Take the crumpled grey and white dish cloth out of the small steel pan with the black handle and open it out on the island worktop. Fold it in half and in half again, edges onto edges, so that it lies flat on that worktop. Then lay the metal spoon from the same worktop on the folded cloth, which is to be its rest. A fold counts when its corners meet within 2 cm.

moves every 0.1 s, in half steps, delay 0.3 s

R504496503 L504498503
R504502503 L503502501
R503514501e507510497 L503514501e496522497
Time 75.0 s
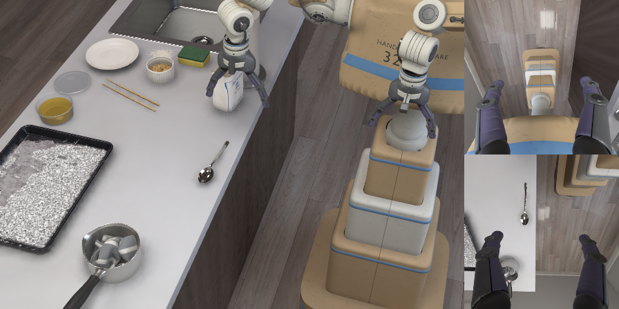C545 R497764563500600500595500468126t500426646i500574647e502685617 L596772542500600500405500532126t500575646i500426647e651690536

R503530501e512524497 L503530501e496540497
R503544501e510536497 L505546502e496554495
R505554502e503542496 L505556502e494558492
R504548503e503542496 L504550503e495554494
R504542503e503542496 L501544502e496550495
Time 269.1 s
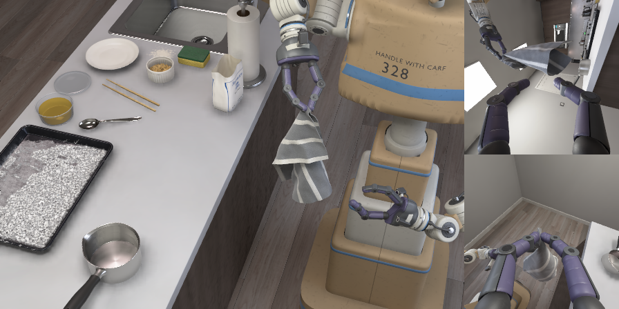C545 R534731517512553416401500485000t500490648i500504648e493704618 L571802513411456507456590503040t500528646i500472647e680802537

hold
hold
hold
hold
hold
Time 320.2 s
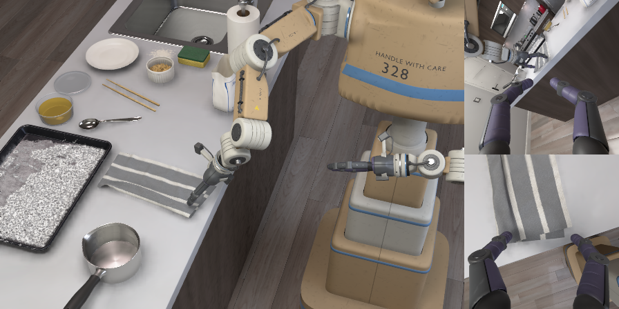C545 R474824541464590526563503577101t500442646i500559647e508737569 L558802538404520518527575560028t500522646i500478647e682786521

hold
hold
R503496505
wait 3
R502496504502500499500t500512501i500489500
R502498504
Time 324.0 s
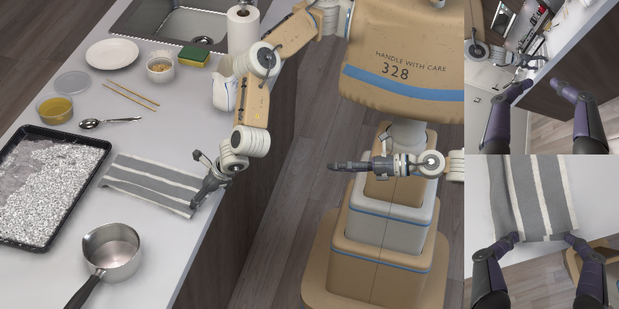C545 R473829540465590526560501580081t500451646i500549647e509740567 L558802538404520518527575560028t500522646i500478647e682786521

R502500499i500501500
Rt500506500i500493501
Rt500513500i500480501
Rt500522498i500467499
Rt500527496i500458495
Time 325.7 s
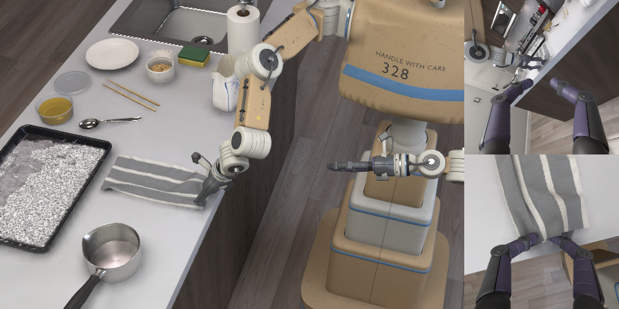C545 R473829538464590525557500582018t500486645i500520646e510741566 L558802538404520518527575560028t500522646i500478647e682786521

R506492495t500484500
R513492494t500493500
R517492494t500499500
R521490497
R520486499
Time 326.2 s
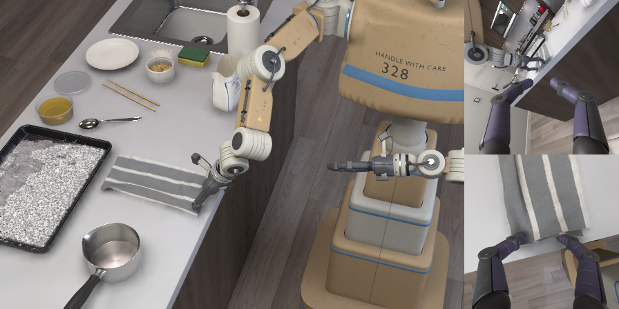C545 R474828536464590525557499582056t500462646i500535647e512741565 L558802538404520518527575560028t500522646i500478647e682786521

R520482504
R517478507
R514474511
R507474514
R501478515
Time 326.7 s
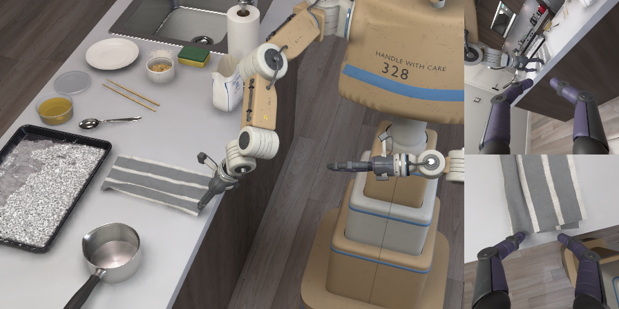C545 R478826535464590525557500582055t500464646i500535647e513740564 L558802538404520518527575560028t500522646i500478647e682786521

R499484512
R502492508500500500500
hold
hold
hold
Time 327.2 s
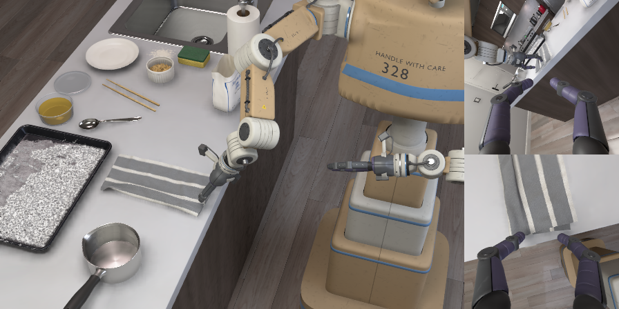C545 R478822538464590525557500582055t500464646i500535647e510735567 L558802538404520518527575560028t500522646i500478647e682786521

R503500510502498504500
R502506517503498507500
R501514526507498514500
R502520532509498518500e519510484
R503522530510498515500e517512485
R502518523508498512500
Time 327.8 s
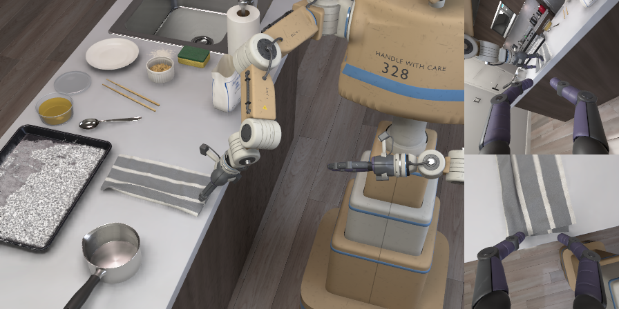C545 R478823540459587527556500583055t500464646i500535647e510736567 L558802538404520518527575560028t500522646i500478647e682786521

R502518514
R503510505
R502508504
hold
R503500501
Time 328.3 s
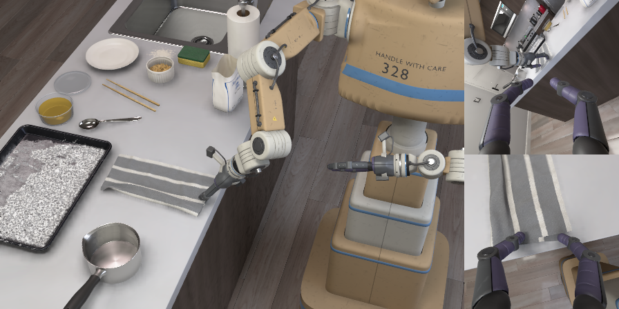C545 R477829545452582531554501584055t500464646i500535647e512739565 L558802538404520518527575560028t500522646i500478647e682786521

hold
hold
Rt500490500
Rt500482500
hold
hold
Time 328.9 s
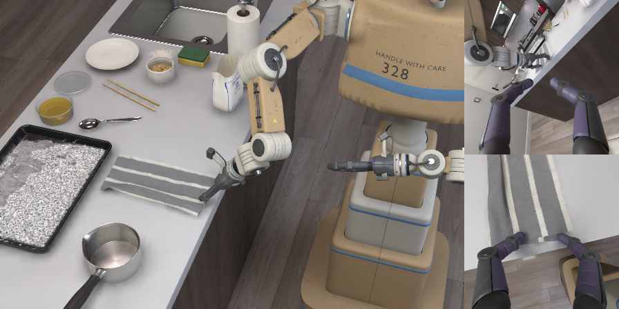C545 R477829545452582531554500584056t500463646i500535647e512740565 L558802538404520518527575560028t500522646i500478647e682786521

hold
hold
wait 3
R504500503498496501500
R505500502498494501500
R505500502498492501500
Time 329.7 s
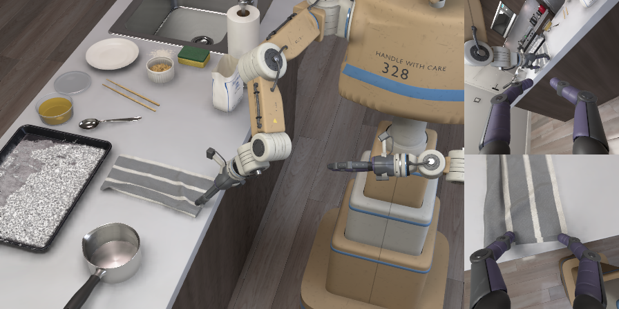C545 R477829545451582531554500584073t500446646i500535647e512740565 L558802538404520518527575560028t500522646i500478647e682786521

R504500500497492499500
R504500500497490499500
R505500502500490500500
hold
hold
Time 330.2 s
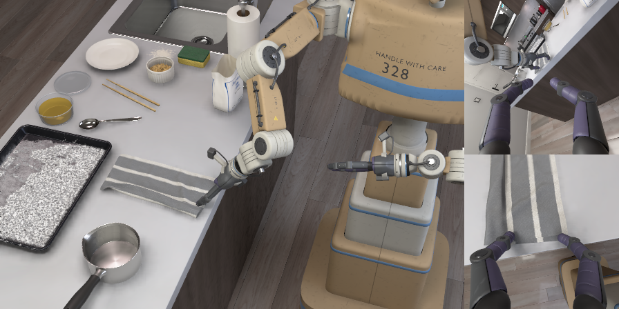C545 R478829545449582527548501587073t500446646i500536646e511738566 L558802538404520518527575560028t500522646i500478647e682786521

R503500501497500499500
hold
Rt500492500
Rt500494501
Rt500494501
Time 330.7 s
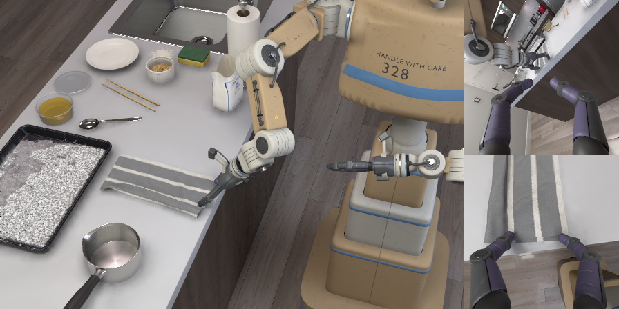C545 R478829545449582526546500589073t500446646i500535646e511738566 L558802538404520518527575560028t500522646i500478647e682786521

Rt500494500
Rt500493500
Rt500492499
Rt500492499
hold
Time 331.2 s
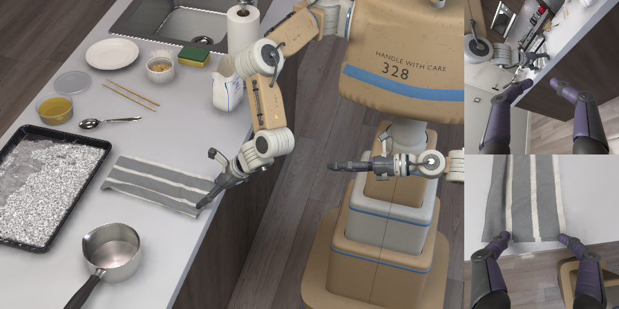C545 R478829545449582526546500589084t500435647i500535646e511738566 L558802538404520518527575560028t500522646i500478647e682786521

hold
hold
hold
R503492501t500501500
R503484501
R505470502t500501500
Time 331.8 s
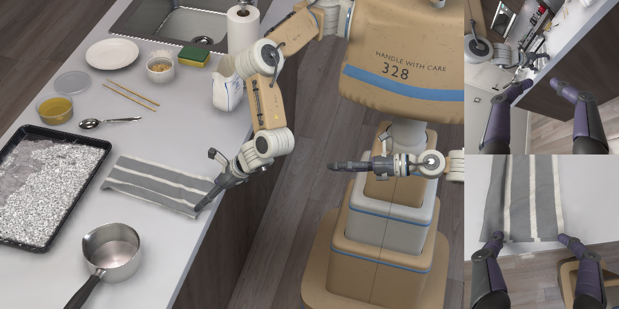C545 R478829545449582526546500589091t500427646i500535646e511738566 L558802538404520518527575560028t500522646i500478647e682786521

R507462501
R511458499e510470497
R513460498e515468495
R511472499e514480493
hold
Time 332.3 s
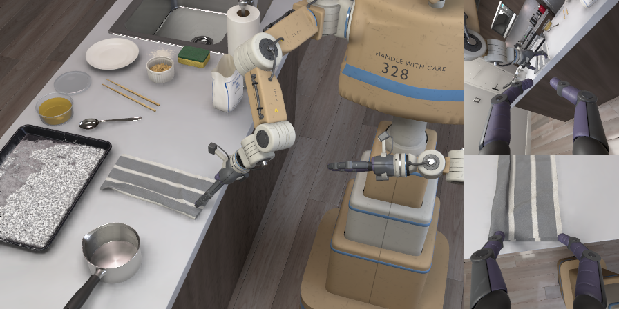C545 R479824544449582526546501589091t500429646i500536647e510734567 L558802538404520518527575560028t500522646i500478647e682786521

hold
hold
hold
R502496504501496502500t500508501i500494500
R501494502499488503500t500521500i500488500
R500494500499478503500t500520500i500488500
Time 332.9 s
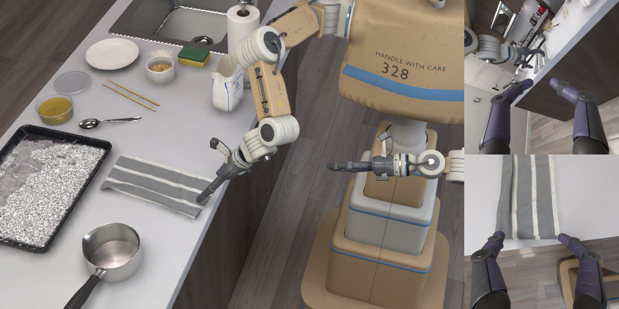C545 R480820544449582526546501589091t500429646i500536647e512729567 L558802538404520518527575560028t500522646i500478647e682786521

R497492499498472505500t500516499i500494500
R495492498499466507500t500511500i500496500
R495492498498464505500t500510500
R495492498498464505500t500510500
R495492498498464505500t500512500
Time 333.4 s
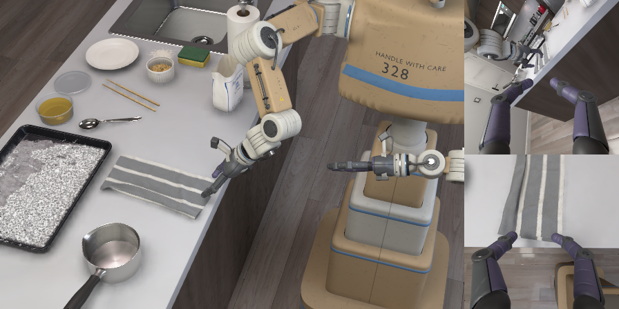C545 R479819543442580515528503596054t500454646i500524647e509727570 L558802538404520518527575560028t500522646i500478647e682786521

R495492498499464507500t500512500
R495492498498462505500t500512500
R495492498498462505500t500503499i500494498e467504533
R493494499498464505500t500511496i500481493e458514542
R493496499499464507500t500504499i500495499e457520545
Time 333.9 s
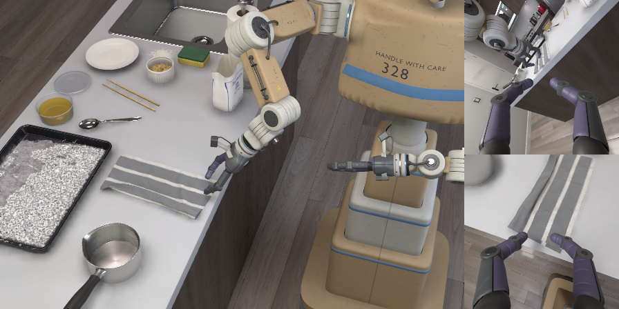C545 R476818541437577494495505600035t500472646i500522647e504723576 L558802538404520518527575560028t500522646i500478647e682786521

R493500499499464507500t500511498i500490497e459522549
R494502496498464505500t500499502i500511503e456528557
R494506496496464506500i500510503
R492506497496462506500e455534577
R492508497498462505500e456542592
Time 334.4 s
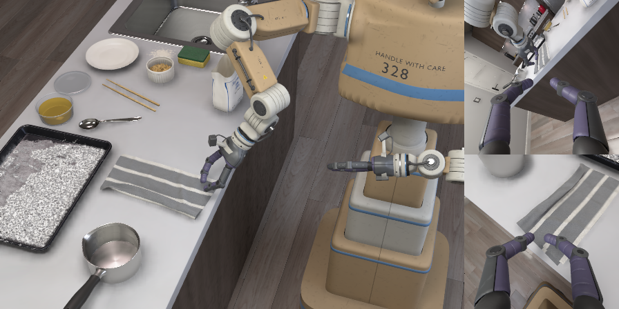C545 R474818540438574475467504594013t500482644i500511643e495726585 L558803538404520518527575560028t500522646i500478647e682786521

R490508498498462505500e460544601
R492506497498462505500i500501500e467542598
R494506496496462506500
R493508495496462506500e488542590
R494512496496464506500e492540577
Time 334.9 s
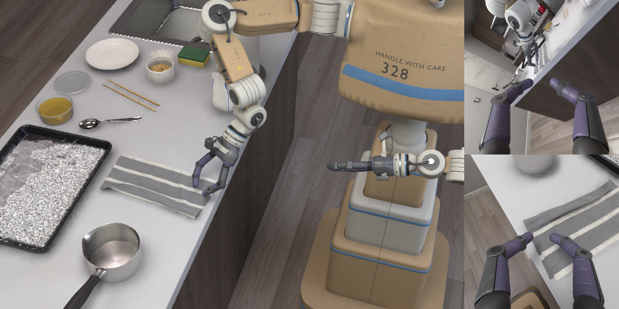C545 R471821538447571453436503576027t500478646i500521647e483737610 L558802538404520518527575560028t500522646i500478647e682786521

R495516498497466504500e500534560
R500512500497472504500
R503510501497480504500
hold
hold
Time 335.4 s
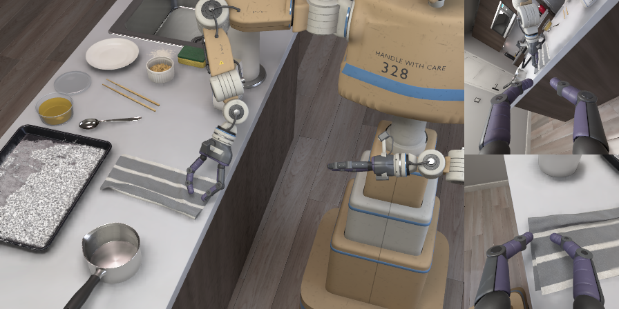C545 R470824537459568439417500555028t500478646i500522647e482745627 L558802538404520518527575560028t500522646i500478647e682786521

hold
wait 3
R502498499
hold
hold
hold
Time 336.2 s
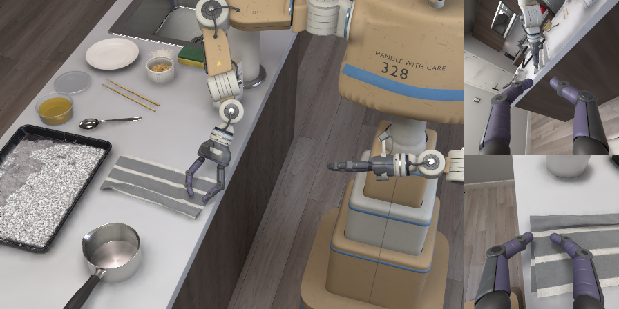C545 R470825537462567436414500551028t500478646i500522647e482746628 L558802538404520518527575560028t500522646i500478647e682786521

R502506504
R502514504
R502516504e502514495
R503512501
R502508504
R503502501
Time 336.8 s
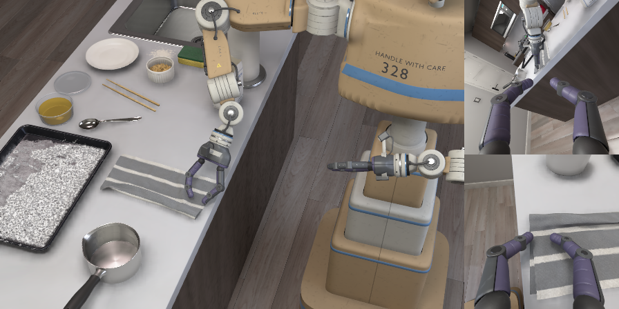C545 R470828537462567436414500551028t500478646i500522647e482747627 L558802538404520518527575560028t500522646i500478647e682786521

hold
hold
Rt500505500i500495500
hold
Ri500495500
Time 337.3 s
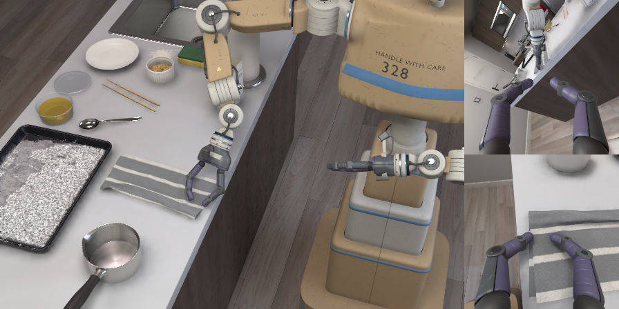C545 R470829537461566436414500552028t500478646i500522647e482748627 L558802538404520518527575560028t500522646i500478647e682786521

Rt500505500i500495500
Rt500505500i500495500
Rt500506500i500495500
Rt500506500i500495500
Rt500507499i500495500
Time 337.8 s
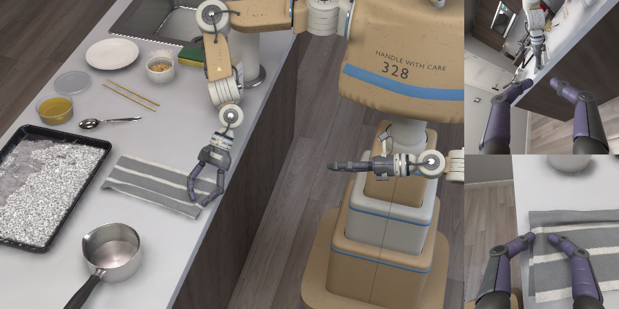C545 R470829537462566436414500551017t500482647i500515647e482748627 L558802538404520518527575560028t500522646i500478647e682786521

Rt500507499i500494500
Rt500507499i500494500
Rt500506499i500494499
Rt500506499i500494499
Rt500507499i500493499
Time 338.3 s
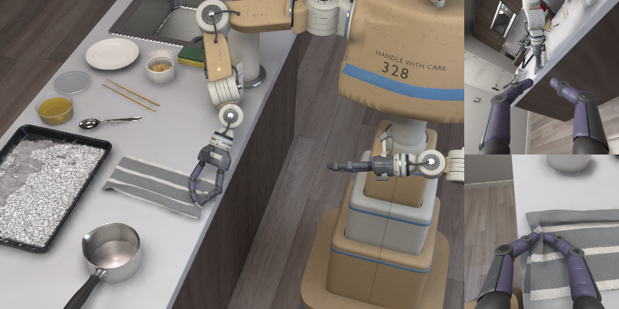C545 R470829537462566436414500551003t500489647i500508647e482748627 L558802538404520518527575560028t500522646i500478647e682786521

hold
Rt500509496i500488495
Rt500522488i500470482
Rt500533479i500457467
Rt500535476i500454462
hold
Rt500535477
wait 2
R500496504500500500500
R496486506499500498500
R495474509496502497500
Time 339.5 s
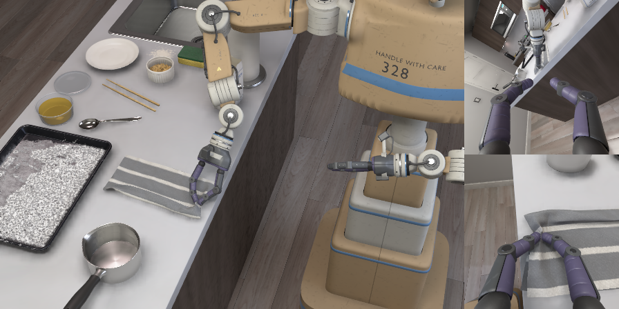C545 R470829537462566436414500551000t500491647i500507648e482748627 L558802538404520518527575560028t500522646i500478647e682786521

R494464510496502497500t500530482i500459471
R495466509496502497500t500525487i500466479
R498474505t500519491i500474486
R499484503497500499500
hold
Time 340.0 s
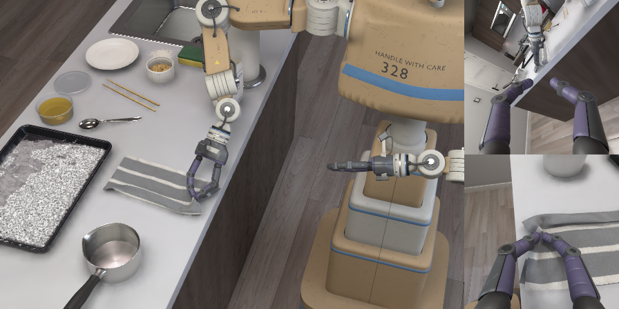C545 R468824539462566435415503552000t500491647i500507648e482747632 L558802538404520518527575560028t500522646i500478647e682786521

hold
hold
R498490505
R494480510497502499500
R484466519495502498500
R476454525492502497500
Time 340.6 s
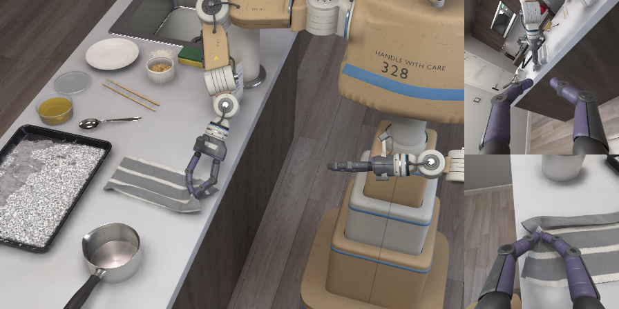C545 R467822539463565434415504552000t500491647i500507648e482747634 L558802538404520518527575560028t500522646i500478647e682786521

R466446532491504495500
R457442536490506494500
R449444538490506494500
R445448538491506495500
R443458538491506495500e516510534
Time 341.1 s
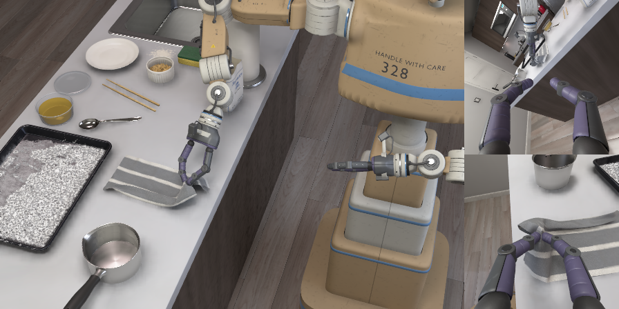C545 R461813544463563431416510554000t500491647i500507648e485747647 L558802538404520518527575560028t500522646i500478647e682786521

R441468535493506495500e511510523
R440488531495506494500
R436506528497504493500
R435526527498504492500
R435536522500504491500
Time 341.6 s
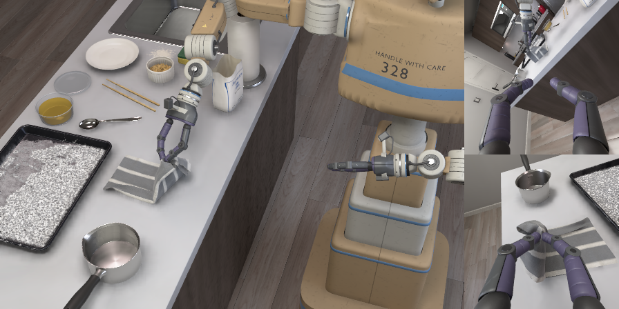C545 R447803553463560429420517557000t500491647i500507648e489748655 L558802538404520518527575560028t500522646i500478647e682786521

R442538519501504493500
R452532516500504496500t500521489i500472483
R467524514501504497500t500519490i500474485
R480514510501502497500
R492504506
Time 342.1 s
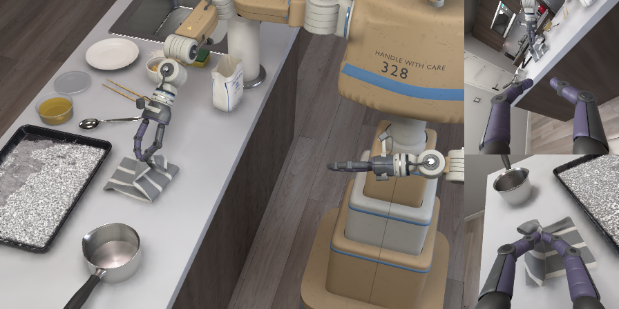C545 R429811559465562430423524559000t500491647i500507648e486747650 L558802538404520518527575560028t500522646i500478647e682786521

hold
hold
hold
hold
hold
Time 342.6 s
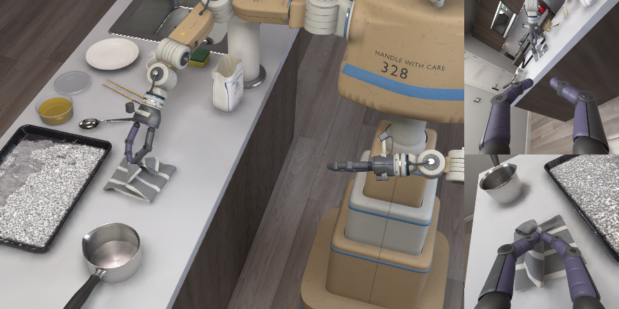C545 R425814561465563430424526560000t500491647i500507648e485747647 L558802538404520518527575560028t500522646i500478647e682786521

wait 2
R498498501
R491504500500502500500
R482512500502502499500
R473518500504502498500
R470522501504502498500
R468524502504504498500
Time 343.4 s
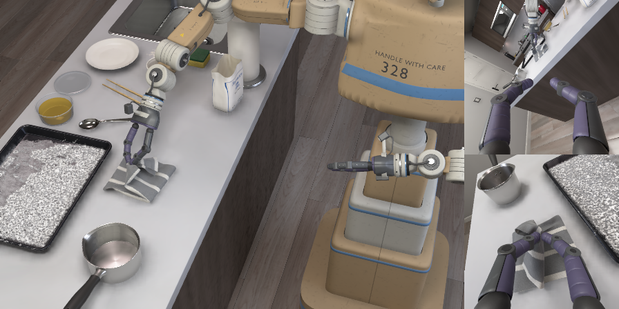C545 R423815560465563431425526561000t500491647i500507648e485747646 L558802538404520518527575560028t500522646i500478647e682786521

R469526506504504500500
R475524508
R481518507503502501500
R491510504502502499500
R499502503
